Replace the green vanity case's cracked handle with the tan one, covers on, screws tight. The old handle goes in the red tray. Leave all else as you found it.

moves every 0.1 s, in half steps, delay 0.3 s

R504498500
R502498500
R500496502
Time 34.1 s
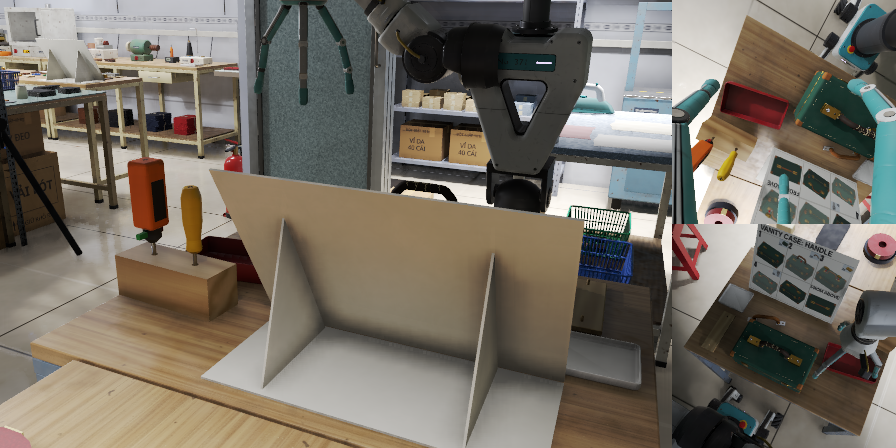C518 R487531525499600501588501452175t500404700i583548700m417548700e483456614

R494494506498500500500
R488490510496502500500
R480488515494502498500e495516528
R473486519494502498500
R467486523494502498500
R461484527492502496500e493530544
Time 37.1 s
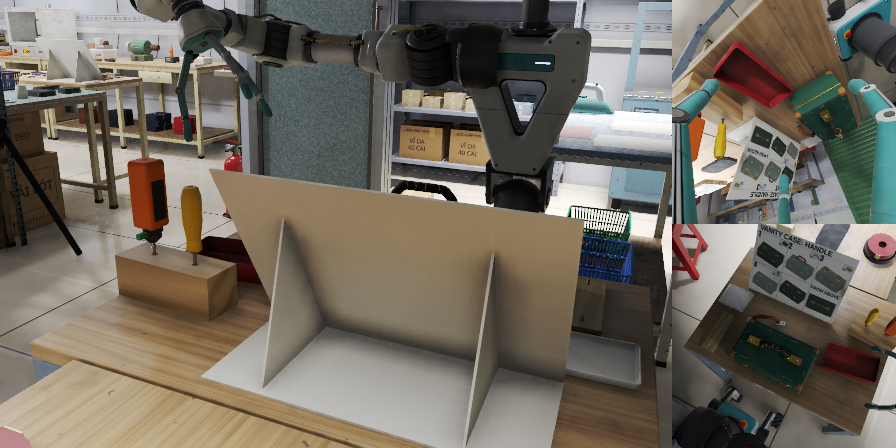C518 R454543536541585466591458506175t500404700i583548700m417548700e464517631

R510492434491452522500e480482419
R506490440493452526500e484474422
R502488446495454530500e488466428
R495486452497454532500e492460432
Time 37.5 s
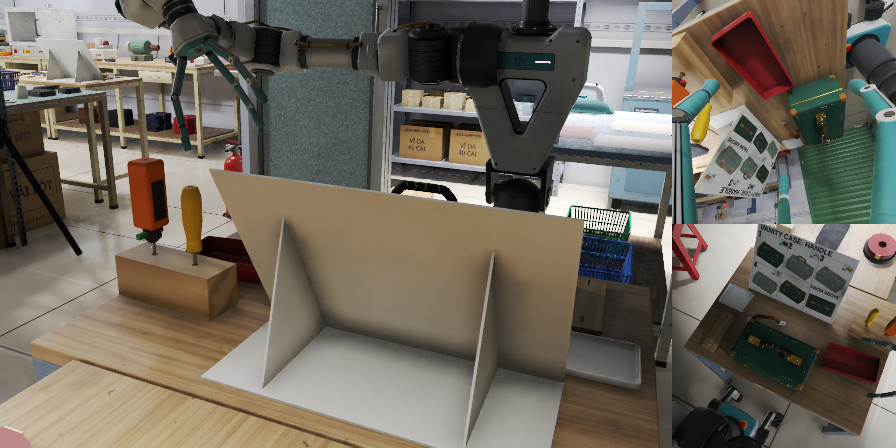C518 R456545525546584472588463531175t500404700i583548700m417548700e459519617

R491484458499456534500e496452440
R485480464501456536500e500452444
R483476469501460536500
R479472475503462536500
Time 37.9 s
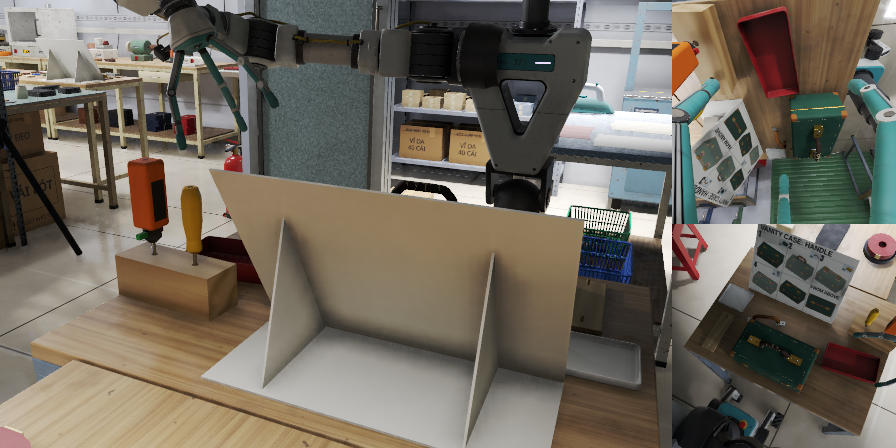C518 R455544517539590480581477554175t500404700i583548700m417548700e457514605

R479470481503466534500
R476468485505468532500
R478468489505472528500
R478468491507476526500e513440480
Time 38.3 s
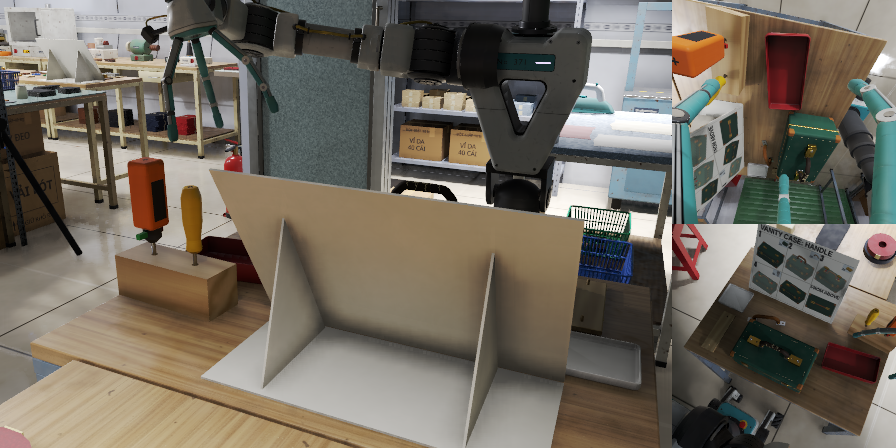C518 R450541512523597489568492573175t500404700i583548700m417548700e457506595

R480468495507480522500e514436490
R484468498505482520500e514440494
R486472502504486516500e510462496
R488478500504488514500
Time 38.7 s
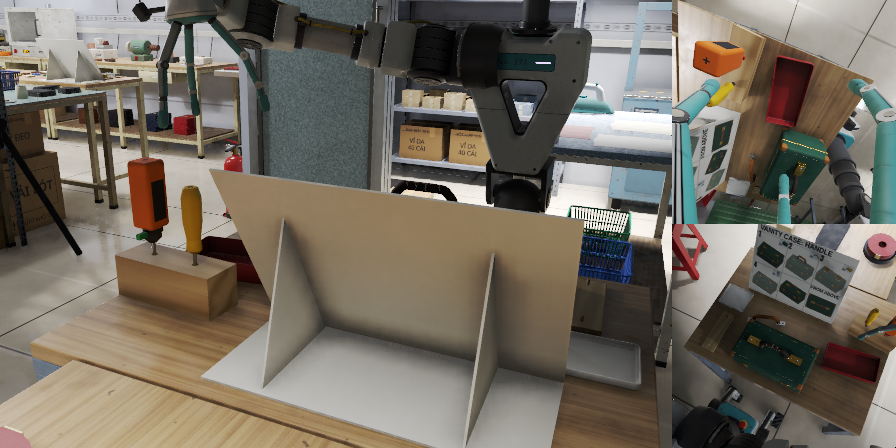C518 R446538510511599494557498582175t500404700i583548700m417548700e458502591

R492484500
R498488502502496506500
hold
hold
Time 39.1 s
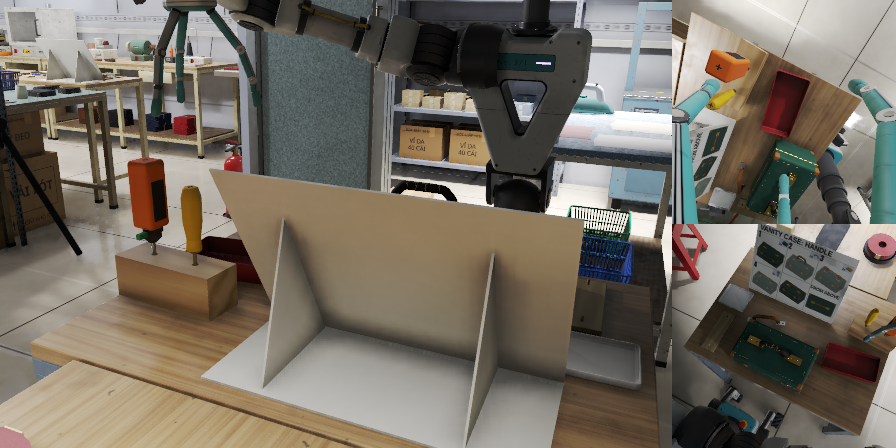C518 R442534510502600498550501587175t500404700i583548700m417548700e460493590

hold
hold
hold
hold
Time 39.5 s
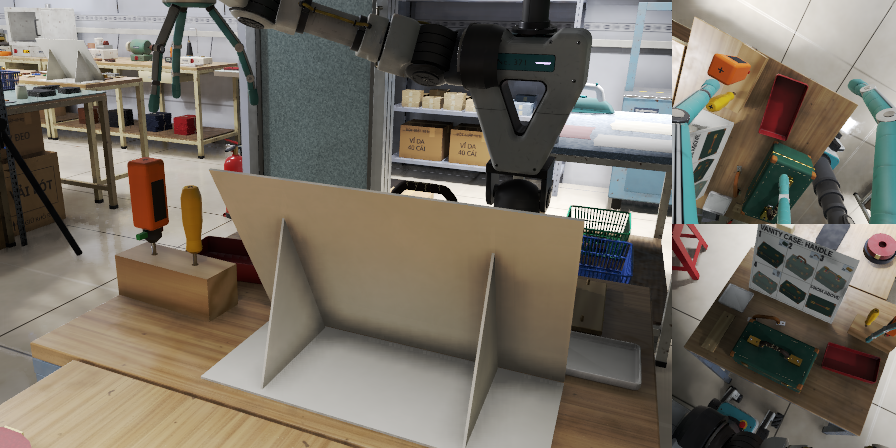C518 R441533510500600499548501588175t500404700i583548700m417548700e460492590

R504494500
R506494500
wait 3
R504496502
hold
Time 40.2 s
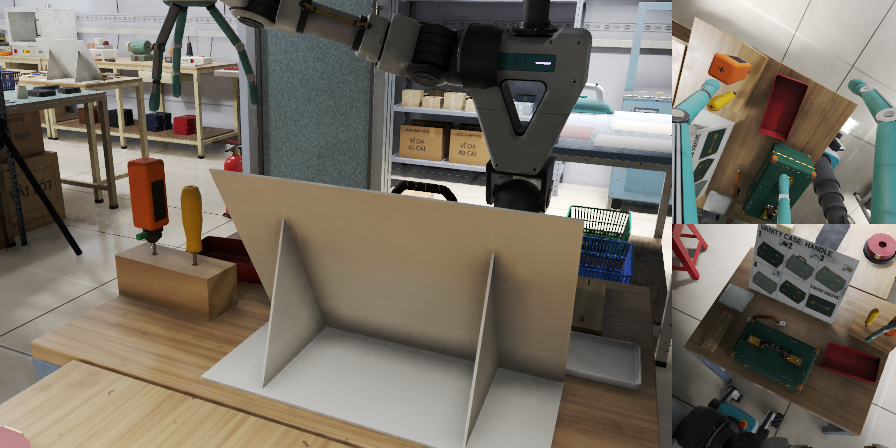C518 R441532510500600499548501587175t500404700i583548700m417548700e460492590

hold
R502498498t500505500i495497500m505497500
R498500494t500511500i491495500m510495500
R494504486t500512500i490494500m510494500
R489508478t500511500i490495500m509495500
R485510468t500511500i490495500m509494500
R483510461t500511500i491495500m509494500
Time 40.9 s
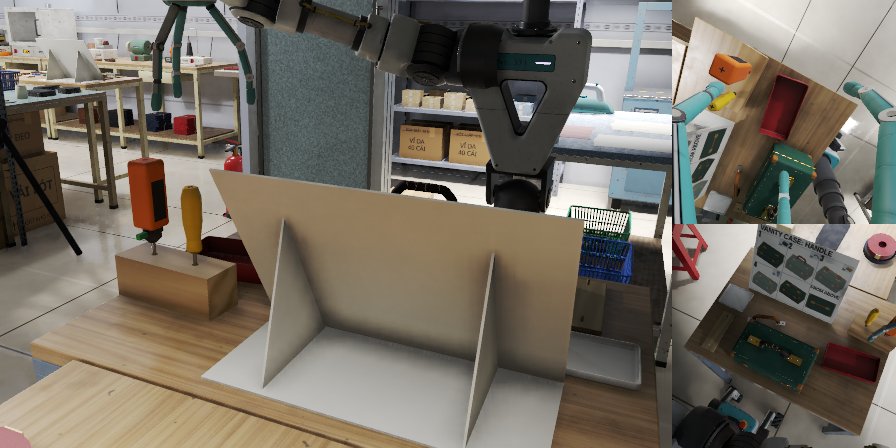C518 R441532510500600499548501587159t500414700i574543700m426543700e460492589

R481510459t500511500i491494500m509495500
R479510457t500511500i491494500m510495500
R479512459t500511500i490494500m510495500
R479514457t500511500i490495500m510494500
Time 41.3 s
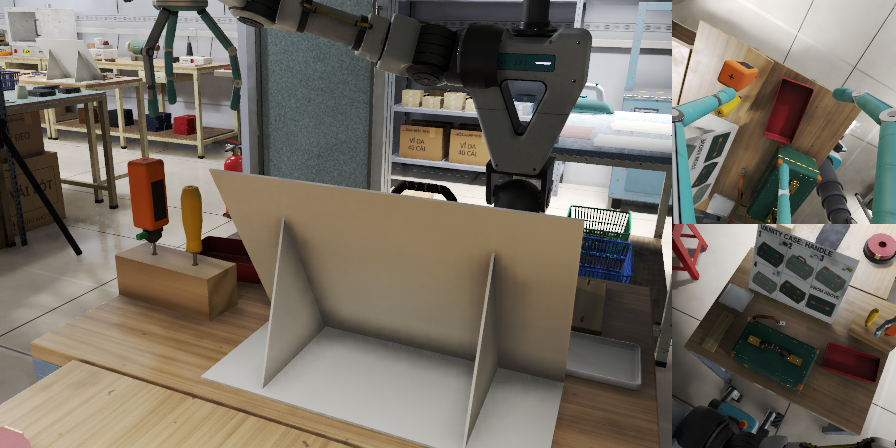C518 R438534505500600499548501587135t500427700i564537700m436537700e460492585

R481514459t500511500i490494500m510494500
R481514459t500511500i490494500m510494500
R481512457t500512500i490494500m510494500
R479512457t500501500i498499500m502499500
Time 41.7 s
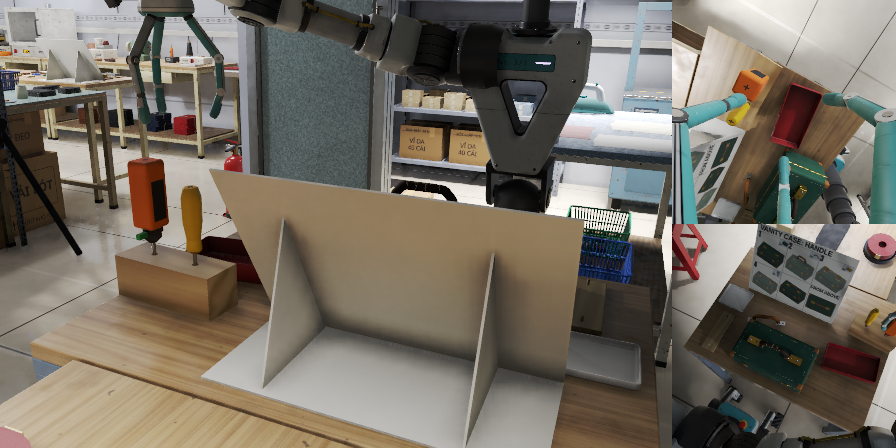C518 R434537497500600499548501587103t500443700i550529700m450529700e462491576

R479512455t500509499i488493499m512493499
R479512457t500502500i498499500m502499500
R481512459t500505500i496498500m504498500
R483512465
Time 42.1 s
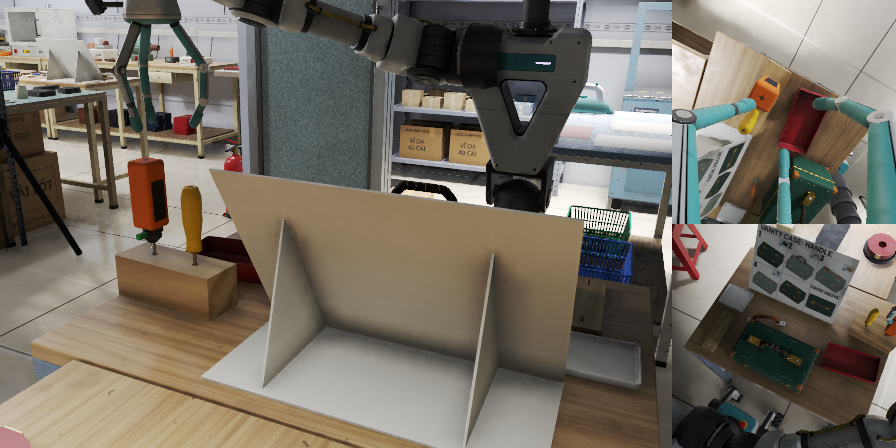C518 R430539490500600499548501587084t500451700i542524700m458524700e463492568

R487508474
R493504482
hold
hold
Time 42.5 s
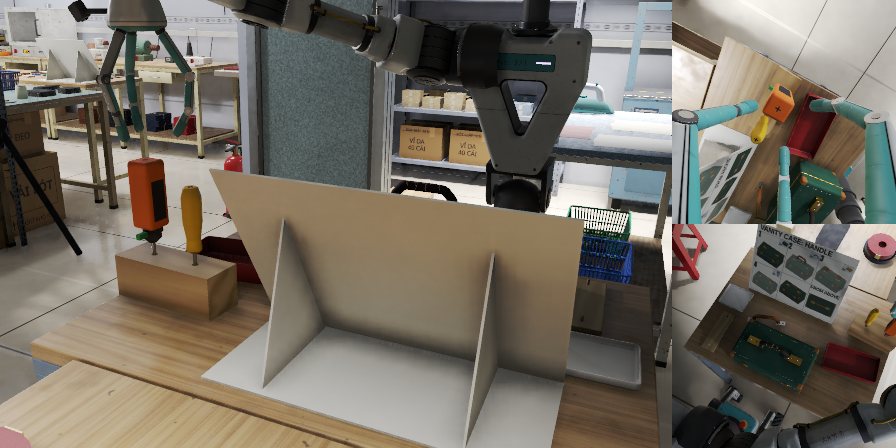C518 R427541485500600499548501587076t500456700i538522700m462522700e465492562

hold
R504498502
hold
hold
R504508500t500505500i496497500m504497500
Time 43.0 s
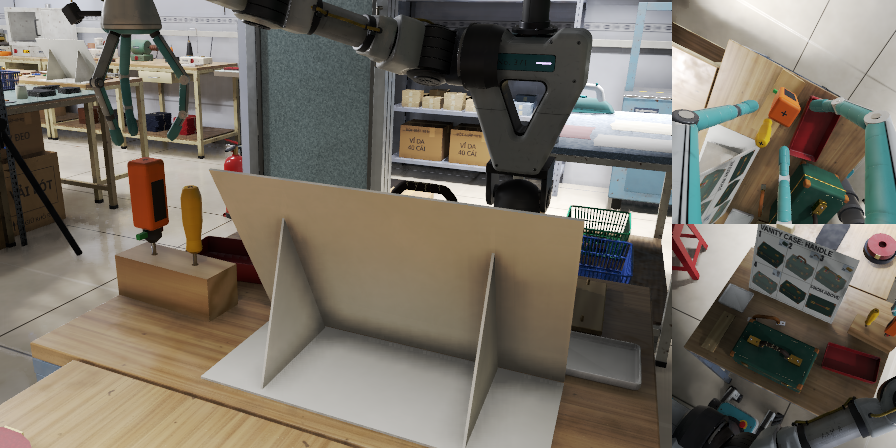C518 R426542483500600499548501587076t500456700i538522700m462522700e466492558

R506520500
R506540498500502500500t500505500i496497500m504497500
R506554496500504500500t500504499i495497499m505497499
R504566498t500509498i489494498m511494498
R504570500t500501500i499500500m501500500
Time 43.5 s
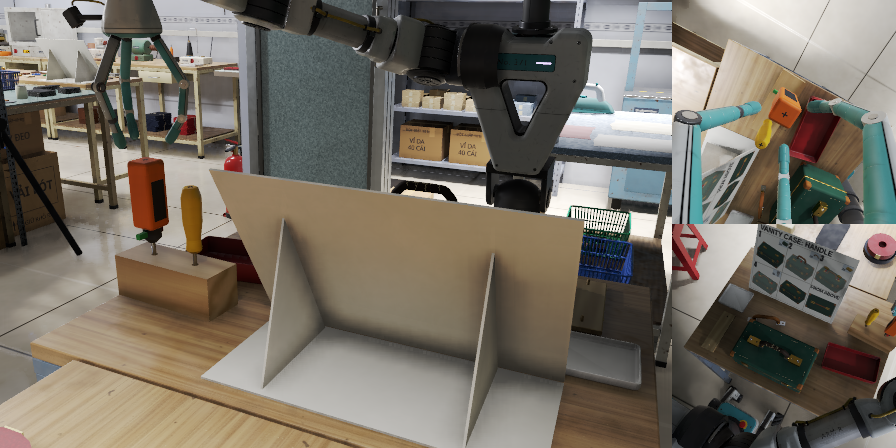C518 R426544483500600499548501588067t500460700i535520700m465520700e466493559

R502572502t500498501e490530510
R502572504
R502572502
R504570500
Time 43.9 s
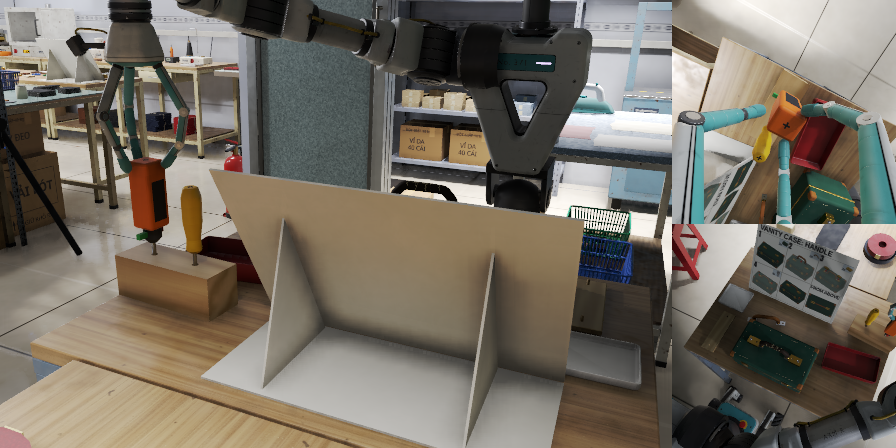C518 R426556482500600499550501587058t500464699i530518699m470518699e464498561

R504560500
R504544500
R504526502
hold
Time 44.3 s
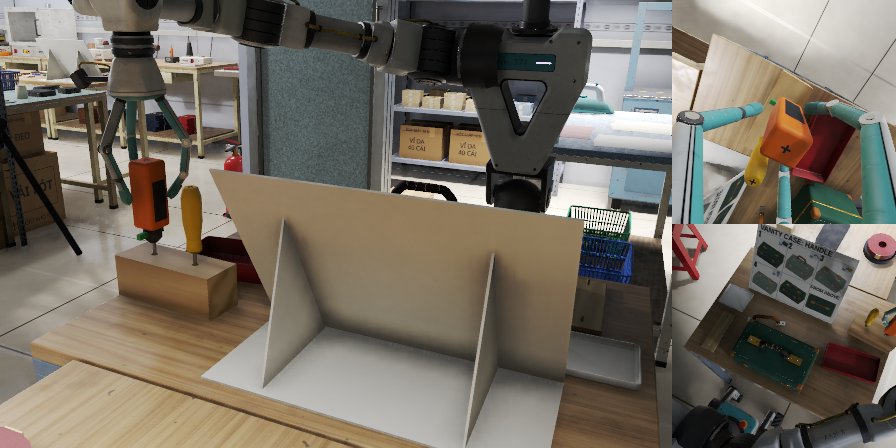C518 R426566482500600499550501587062t500463700i532519699m468519699e463501562

hold
hold
hold
R504496500t500503500i498499500m502499500
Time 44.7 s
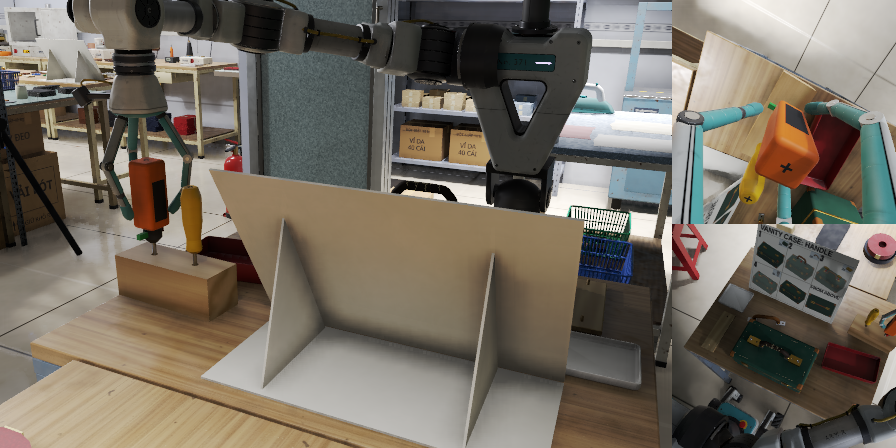C518 R426571482500600499550501587062t500463700i532519699m468519699e462504563

Rt500505500i496498500m504497500
Rt500505500
Rt500505500i496497500m504497500
Rt500505500i496497500m504498500
Rt500505500i496497500m505498500
Rt500505500i495498500m505498500
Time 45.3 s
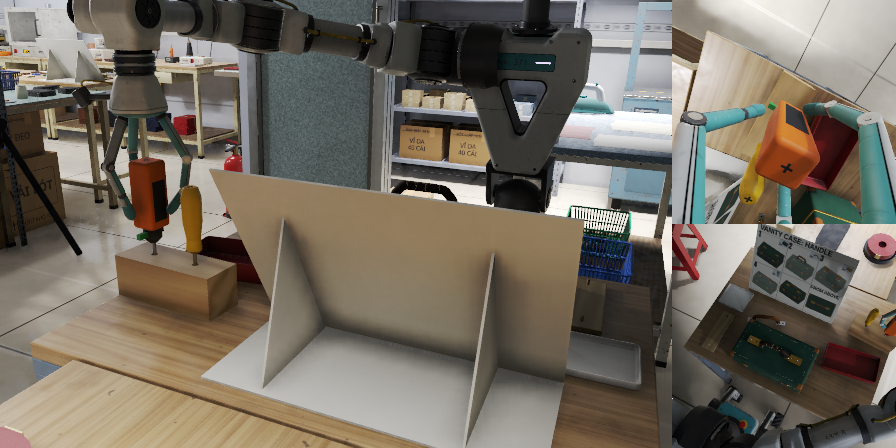C518 R426571482500600499550501587054t500467700i529517700m471516700e462504563

Rt500505500i500501500m501500500
Rt500505500i500501500
Rt500505500
Rt500505500
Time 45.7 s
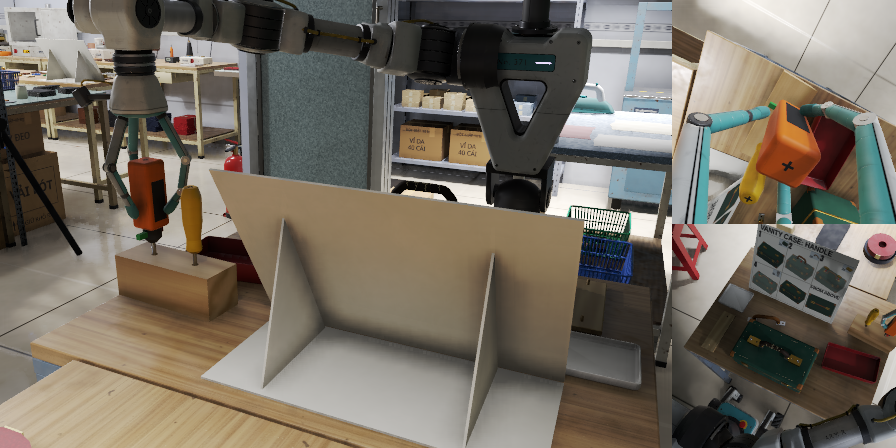C518 R426571482500600499550501587044t500474700i526515700m474515700e462504563

Rt500506500
Rt500510497i485491496m515491496
Rt500520492i471482489m529483489
Rt500528487i460476482m540477482
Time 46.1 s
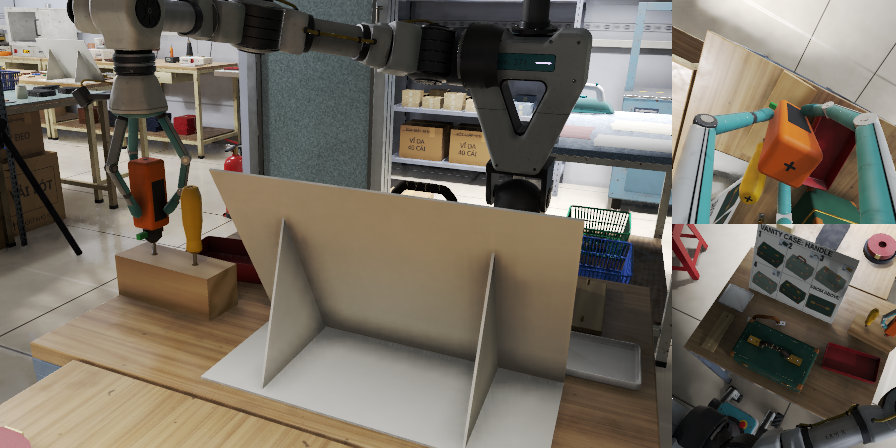C518 R426571482500600499550501587042t500480700i527516700m474515700e462504563

Ri461479483m539479483
Rt500526490
hold
hold
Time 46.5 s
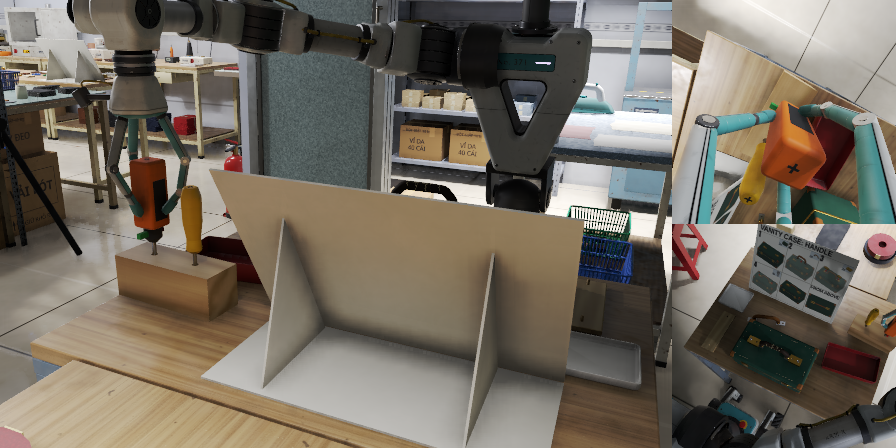C518 R426571482500600499550501587035t500483698i525513699m476513699e462504563

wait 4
Rt500525491i461480484m539481484
R504494502
R504492502
hold
Rt500524491i460481484
hold
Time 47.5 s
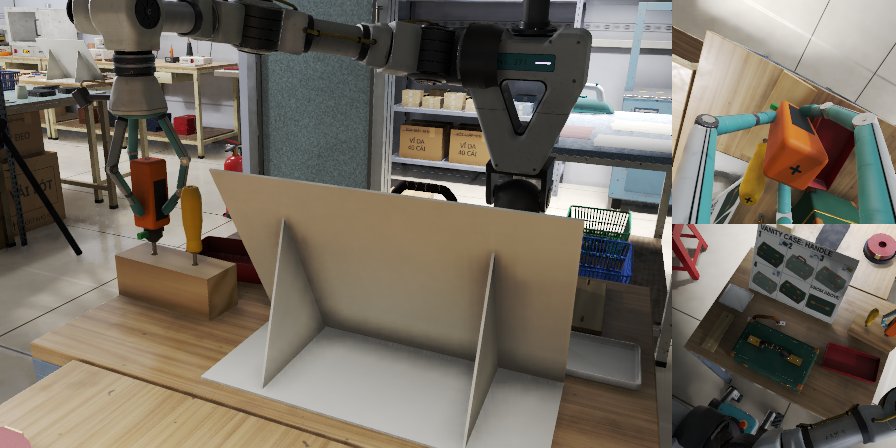C518 R426571482500600499550501587035t500484698i525514699m476514699e462504563

hold
R504490502
R504484502
R504476502
R506466502i459481483m540482483
R506456502
R506448502
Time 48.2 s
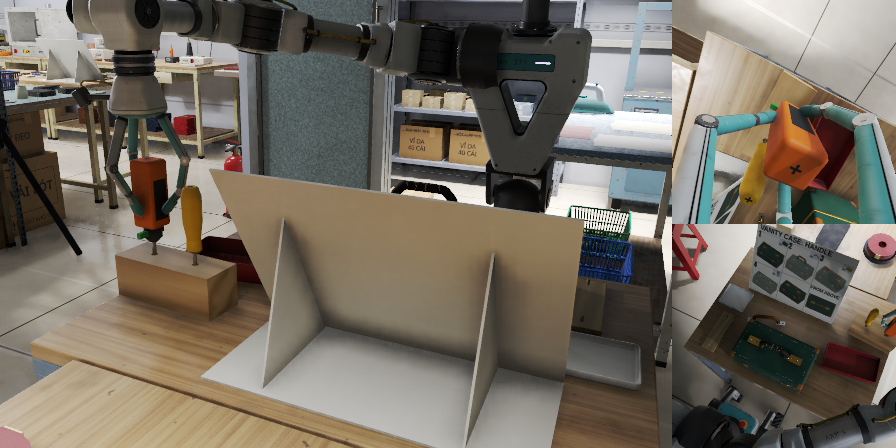C518 R426571482500600499550501587035t500484698i525514699m476514699e462504563

R504436502
R506426502
R506418504
R512412506
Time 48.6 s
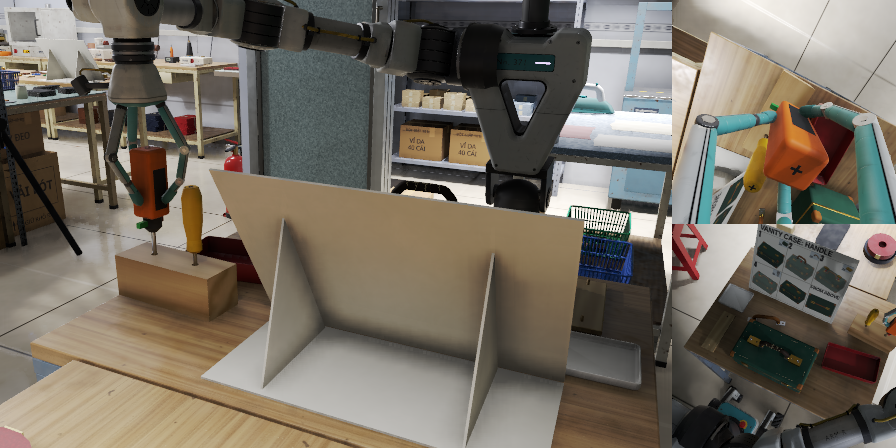C518 R426565482500600499550501587035t500484698i525514699m476514699e463501562

R522414515i459482483
R533420523
R545430535
R555436544
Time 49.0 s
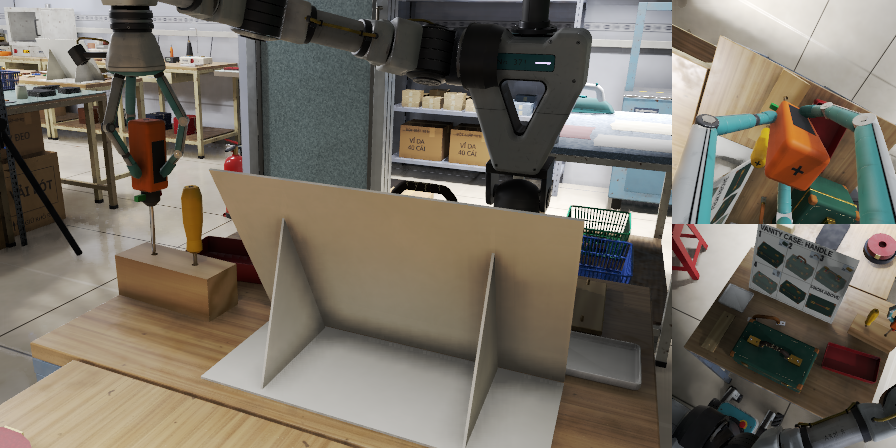C518 R427553483500600499550501587035t500484698i525514699m476514699e464496562

R563442548t500523492i458482483m541482483
R567448548
R573458544
R577466540e493494544
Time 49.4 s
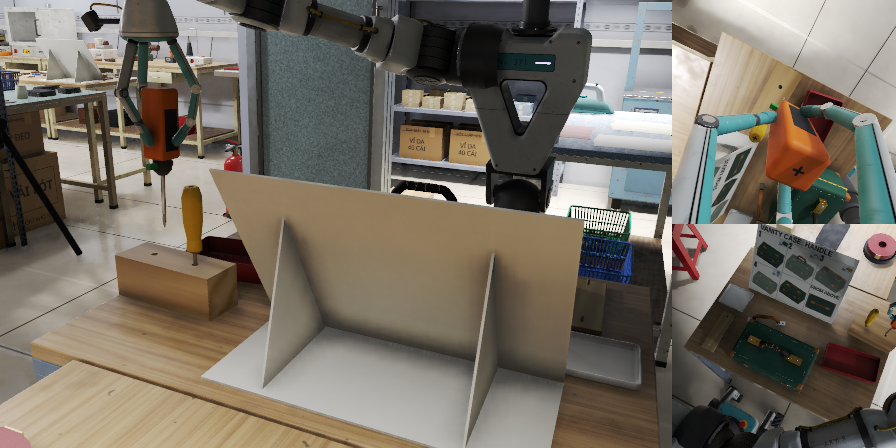C518 R432543487499600499550502587035t500484697i525515699m476514699e463493567

R583476534e495494540
R585484531
R589488529t500521492m542483482
R591492527
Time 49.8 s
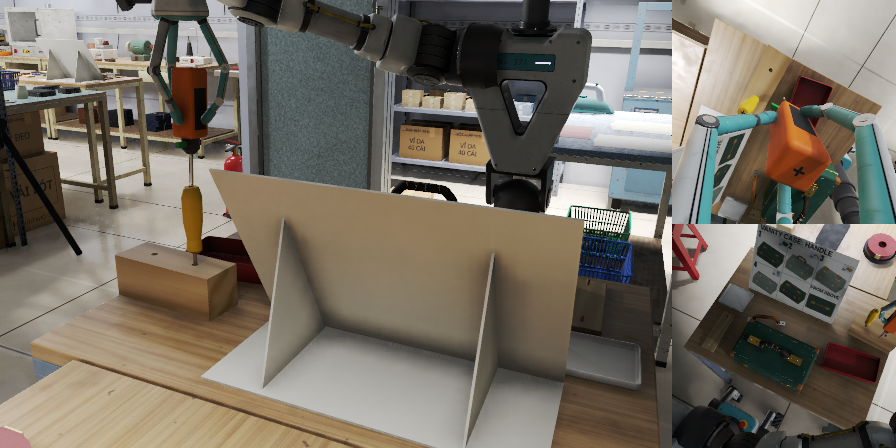C518 R444537494499600498550502587035t500485698i524515699m476514699e462491577

R593492527
R593494527i459482483m541483483
R591496529
R589498531
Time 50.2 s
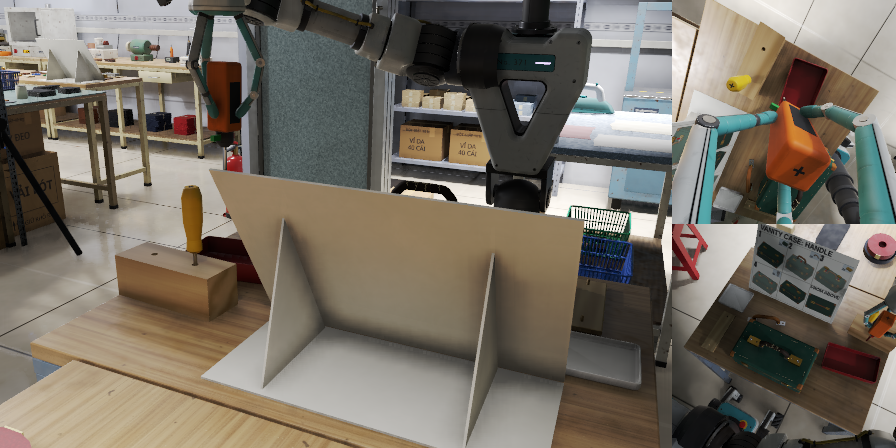C518 R458535498499600498550502587035t500484697i525515699m476514699e461491582

R589498531
R591496531t500520493i458482482m542483482
R591496529
R591496527e502492508
